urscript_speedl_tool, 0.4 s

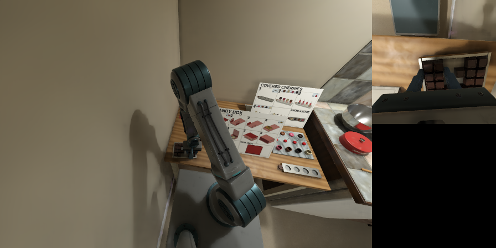R 39 785 335, 0 100 0, -100 0 4, 47. Base. Head 8 54. Camera 815, 0 81 59, 100 0 0

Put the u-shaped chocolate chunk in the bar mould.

speedl(in_tool([0.002, 0.000, -0.010, 0.00, 0.00, 0.00]), a=5)
rq_move(126)
set_base([0.000, 0.000, 0.000])
set_head([0.00, 0.00])
